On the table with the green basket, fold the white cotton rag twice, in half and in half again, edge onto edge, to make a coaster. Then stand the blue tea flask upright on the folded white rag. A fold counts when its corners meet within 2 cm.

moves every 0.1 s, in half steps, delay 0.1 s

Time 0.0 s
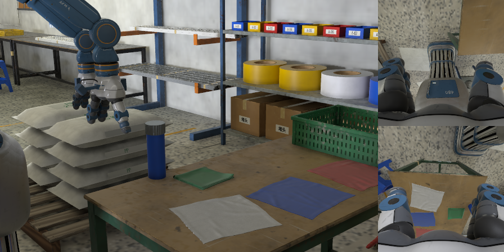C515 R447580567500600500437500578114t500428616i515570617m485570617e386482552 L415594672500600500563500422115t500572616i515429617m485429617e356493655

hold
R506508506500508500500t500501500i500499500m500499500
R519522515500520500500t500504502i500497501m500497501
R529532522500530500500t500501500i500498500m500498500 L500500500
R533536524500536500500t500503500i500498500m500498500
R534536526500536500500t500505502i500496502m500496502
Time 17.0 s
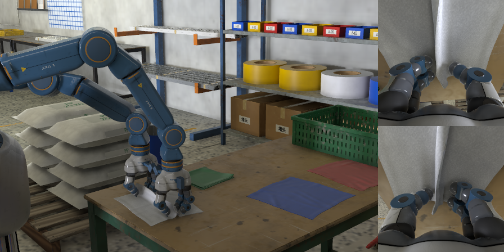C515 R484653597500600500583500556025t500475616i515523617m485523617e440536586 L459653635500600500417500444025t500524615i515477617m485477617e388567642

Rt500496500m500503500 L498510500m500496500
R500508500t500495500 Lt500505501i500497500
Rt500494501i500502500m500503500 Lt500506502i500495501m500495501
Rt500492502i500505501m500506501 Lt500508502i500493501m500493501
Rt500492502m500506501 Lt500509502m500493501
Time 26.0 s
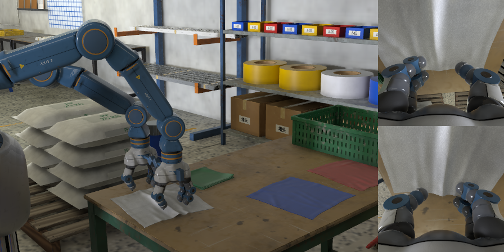C515 R484647597500600500583500556044t500467616i515533618m485533617e438531586 L459647635500600500417500444046t500535616i515467617m485467617e389560643

Rm500498500 Lt500498500i500501500m500501500
R500502500i500499500 L498502498t500495499i500504499m500505499
R500516498m500499500 L498516498t500499500i500501500m500501500
R500530498 L500532500t500501500i500500501
R500530500 L500532500
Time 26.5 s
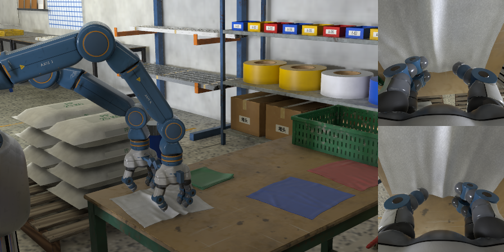C515 R484650597500600500583500556041t500467616i515531617m485531617e438533586 L459650635500600500417500444039t500531615i515470617m485470617e389562642

R500522500 L500522500i500499500
R500514500 L498514500
R498510500 L496512500
R496510504500496500500 L492512498500496500500
R494510508500492500500 L484512499500492502500t500501501
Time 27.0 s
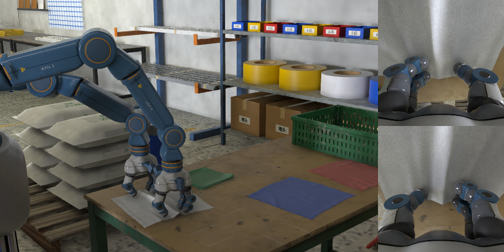C515 R484653597500600500583500557041t500468616i515531617m485531617e440537586 L459653635501600500418500443040t500532615i515469617m485469617e388568641

R491510513500488500500 L476512499502490502500
R489510515502488500500 L472510500502488500500m500499501
R491506513502490500500 L474506502500488500500t500503502i500500501
R493500510500492500500e497494510 L480500501500492502500t500504502
R496488508e495488510 L490490503t500504502
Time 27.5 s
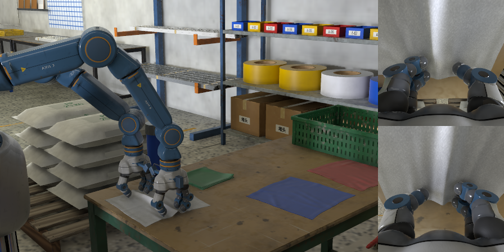C515 R483653599500600500577500564040t500468615i515531617m485531617e439536587 L454653635501600500423500436039t500531615i515469617m485469617e389558644

R502476506t500499501e494482502 L502480506500502500500
R506470504502506500500e494482500 L515472511500506500500t500501500
R510472505502510500500e494484502 L521472515500508500500t500499499
R508486504e498494502 L513486509
Rt500501499e500500502
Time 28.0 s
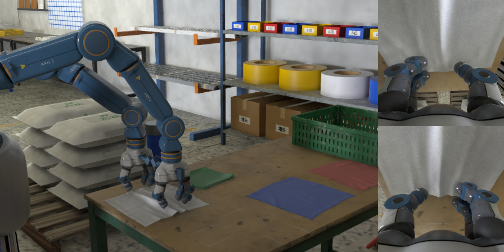C515 R484648601500600501579500562041t500467617i515531617m485531617e438532589 L456648637500600500421500438042t500533616i515469618m485468618e389555645

hold
L500498500
R498500500 L502500500
R500512498 L504512500
R500524496500502500500 L504524500500502500500
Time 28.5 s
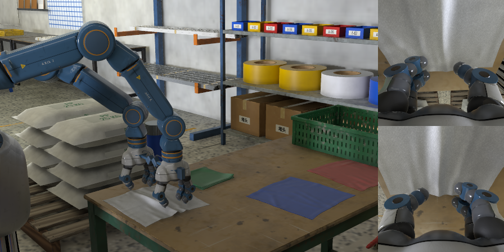C515 R484648601500600501579500562040t500468616i515531617m485531617e438532589 L456648637500600500421500438042t500533616i515469618m485468618e389556645

R502524498 L504524500
R502518500 L502518500
R498516500 L500516500
R498514498 L498516500
R500508498 L498512500
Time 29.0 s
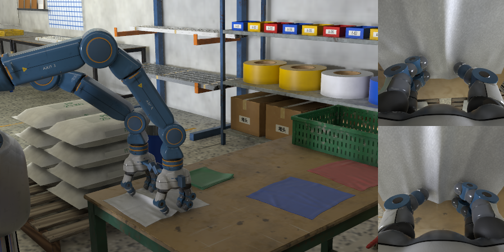C515 R484653601500600500579500561040t500468615i515531617m485531617e439537589 L457653637500600500421500439041t500533616i515469618m485469618e389563644

R500508500t500499501
Li500500499
hold
Lm500501500
Rt500502500i500498500m500498500 Lt500498500i500502500m500502500
Rt500505499i500496499m500496499 Lt500495499i500505499m500504499
Rt500506498i500494498m500495498 Lt500493498i500507499m500506498
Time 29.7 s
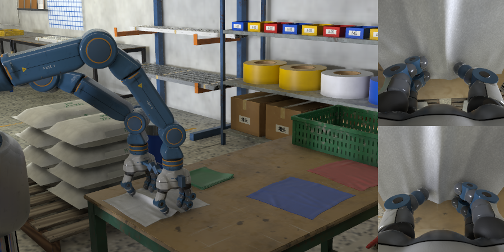C515 R484653601500600500579500561039t500468615i515531617m485531617e439538590 L457653637500600500421500439040t500532616i515470617m485469617e389564644

Rt500506498i500494498m500494498 Lt500492497i500507498m500507498
Rm500496499
Rt500504499i500496499m500496499 Lt500496499i500504499
Rt500503500m500497500 Li500502500
Rt500503500i500497500m500497500 Lt500499501
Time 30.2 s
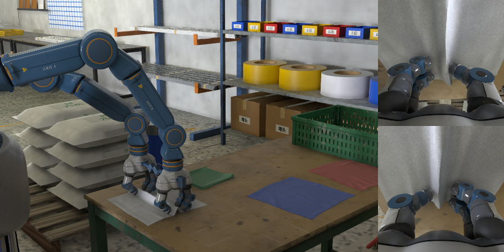C515 R485654601500600500579500561026t500476613i515524615m485524615e439538590 L457654638500600500421500439024t500524612i515477615m485477615e389565644

hold
Rt500502500i500497500m500497500 Lt500499501i500501500m500502500
Rm500498500 Lt500499500i500502500
Rt500502500i500497500m500498500 Lt500498500i500503500m500503500
Rt500502500m500498500 Lt500496499i500504499m500504499
Rt500503499i500497499m500497499 Li500504499m500504499
Rt500503499i500497499m500496499 Lt500496499i500504499m500504499
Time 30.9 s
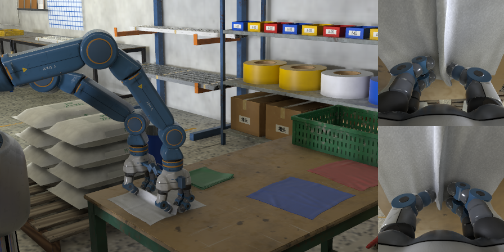C515 R485654601500600501579500561016t500481612i515519615m485519615e439538590 L457654637500600500421500439017t500520612i515481615m485480615e389565644

Rt500503499i500496499
Rt500503499m500497499 Lt500498500i500503500m500503500
Lt500498500
Rt500502500i500498500m500498500 Li500502500m500502500
Rt500502500m500498500 Lt500498500i500502500m500502500
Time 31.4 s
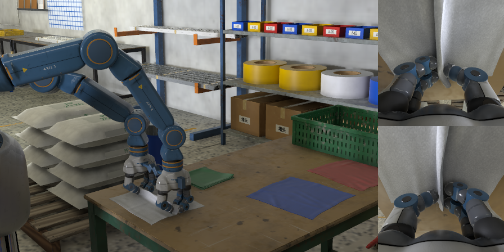C515 R484654601500600501579500561007t500485611i515515614m485515614e439538590 L457654638500600500421500439006t500515611i515486614m485485614e389565644

Ri500498499 Li500502500m500502500
R500502500t500502500i500498499m500498500 Lt500498500m500502500
Rt500502500m500498500 L498504500i500502500m500502500
Ri500498500 Lt500498500m500502500
Li500502500m500502500
Rt500501500i500498500m500498500
Rt500501500 Lt500499500i500502500m500501500
Rt500502500i500498500 Lt500499500m500501500
Rm500499500 Lt500499500m500501500
Rm500499500 Lt500499500i500501500m500501500
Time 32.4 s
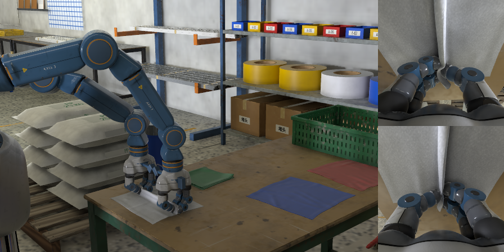C515 R485655601500600500579500561000t500489611i515511613m485511613e439538590 L457654638500600500421500439000t500511611i515491613m485490613e389565644

R500498498t500501500i500498500m500499500 L500498500t500499500m500501500
R500482498t500501500m500498500 L500484500t500499500i500501500
R500464500t500502499i500498499 L500466500m500501500
R500454500i500498499 L498454500t500498500
R498458500 L498458498i500502499m500501500
R500474500m500498499 L500474498
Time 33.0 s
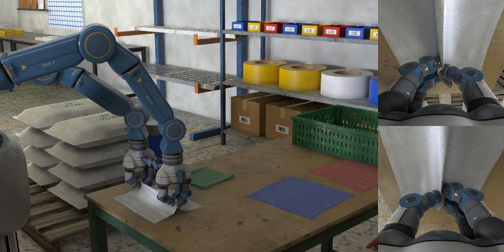C515 R484648601500600501579500561000t500491611i515509614m485509614e438533589 L457648638500600500421500439000t500510611i516491614m485491613e389558645

Lt500498499i500503499m500502499
hold
hold
hold
Lt500498499
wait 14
R513478509504500494500 L511476509506500494500
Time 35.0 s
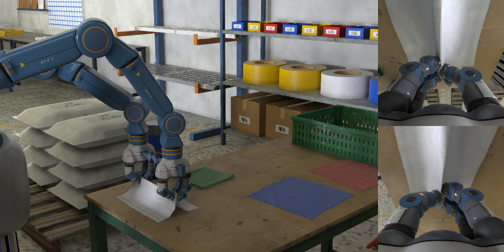C515 R484645601500600500579500561000t500491611i515509613m485509613e437530589 L457645637500600500421500439000t500509611i516492614m485492613e389555645

R525454519509500487500 L525454521509500487500
R532440526511500485500 L532442526511500485500e496464508
R536440530511500485500 L536440530513500485500e494470506
R540442532513500483500 L540442532513500485500e498478496
R540446530513500485500 L538448530511500485500
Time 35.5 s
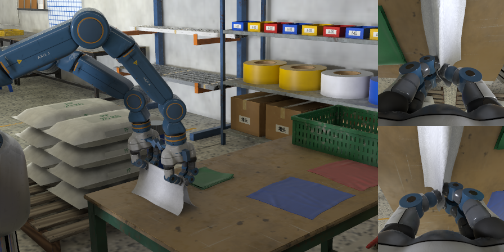C515 R491634606510599508579487560000t500491611i515509613m485509613e435523587 L464634643510599508421513440000t500509611i516492614m485492613e388548645

R529458520509500489500 L529458520509500487500
R515476513506500494500 L515476513506500494500
R506492506502500496500
R498504498502500498500 L498502498502500498500
R485520489504500496500 L487520489504500496500
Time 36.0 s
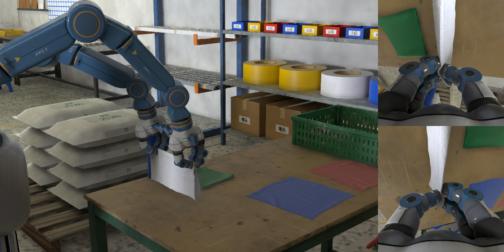C515 R498625611519597515577476559000t500491611i515509613m485509613e433520585 L470625648519597515423524441000t500509611i516492614m485492613e388545645

R475532477506500492500 L475532479506500492500
R460532468507500490500 L462532468507500490500
R452526463509500489500 L452526463509500489500
R451526459509500489500 L450526461509500489500
R452530461507500490500 L452528463509500489500
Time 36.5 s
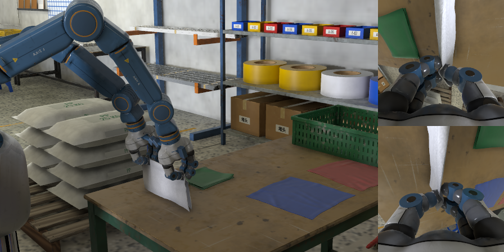C515 R490632605526594520575467557000t500491611i515509613m485509613e433518577 L463632642526594520425533442000t500509611i516492614m485492613e386536637

R456536465507500490500 L454536465507500490500
R458540466508500492500 L456540467508500492500
R458542466508500492500 L458542466508500492500
R460542468508498492500 L460540468508500492500
R460540470508500492500 L460540470506500492500
